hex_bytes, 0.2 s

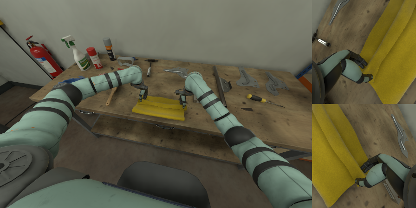R 162 515 404, 3 91 -41, -6 42 91, 28, tips 13 19 104, 18 60 105, 4 60 105. L -94 513 455, -19 91 -37, -42 -41 -81, 28, tips 13 -19 104, 18 -60 105, 4 -60 105. Base. Head 12 48. Camera 701, -1 78 63, 100 1 0

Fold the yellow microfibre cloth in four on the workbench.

80679377E7967FA7C9A778008008008008008008008008008008637658567F8833A5E800800800800800800800800800800800800800800
